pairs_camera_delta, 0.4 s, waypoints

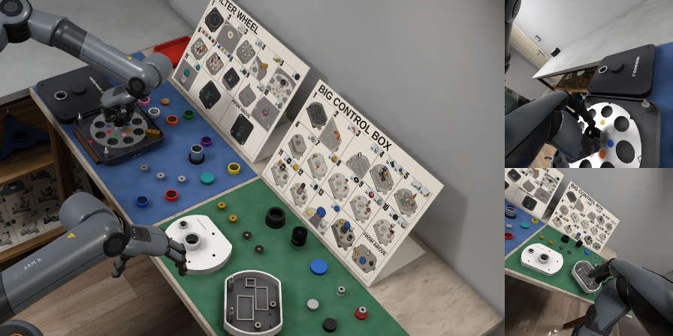R -203 187 1349, -8 70 71, 93 -19 30, 96, tips 17 -13 122, 29 106 123, 6 107 125, -18 107 121. L -357 -127 1856, -8 70 71, 100 10 1, 9, tips 18 -28 123, 25 -63 124, 6 -45 64, -14 -43 57. Base. Camera 2180, 8 -70 -71

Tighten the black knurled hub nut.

R: position x=+0 y=+0 z=-1 rotation rx=+0.1 ry=+0.0 rz=+0.0 | L: position x=+0 y=+0 z=-1 rotation rx=+0.0 ry=+0.0 rz=+0.0 grip=-9 thumb thumb_x=-1 thumb_y=-12 thumb_z=-4 index index_x=-1 index_y=+11 index_z=-4 middle middle_x=+0 middle_y=+0 middle_z=+0 ring ring_x=+0 ring_y=+0 ring_z=+0 | base forward=+0 left=+0 turn_left=+0.0
